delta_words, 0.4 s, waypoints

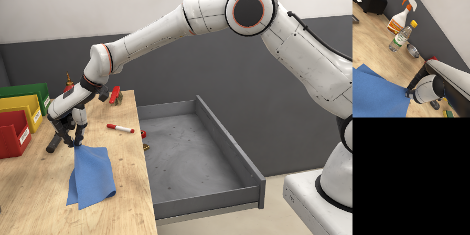R -349 418 804, -7 98 18, -98 -3 -21, 0, tips 21 57 178, 23 77 179, 9 64 92, -14 60 82, -31 59 74. Camera 669, -2 40 91, 100 6 0

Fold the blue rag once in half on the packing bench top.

R left 3 down 60 away 54 tipnear 6 cw 3 tipright 6t501509497i502488497m500500500r500500500l500500500
